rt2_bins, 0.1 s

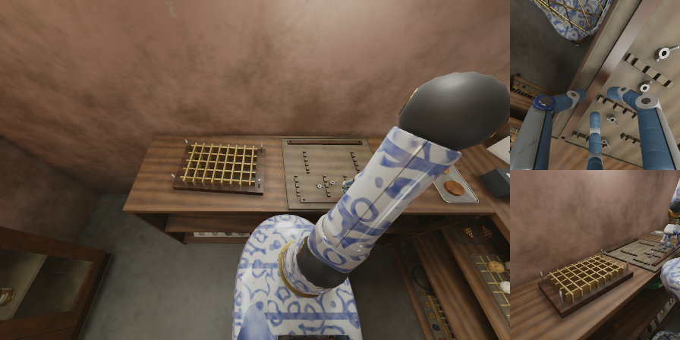R 317 -250 64, 0 0 -100, 100 0 0, 40, tips 0 -24 147, 26 15 147, -26 15 147. Base. Head 0 57. Camera 10 151 728, 54 0 -84, 0 -100 0

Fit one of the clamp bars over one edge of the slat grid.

0 128 128 128 128 128 128 152 128 128 128 129 129 128 127 129 128 128 128 128 128 128
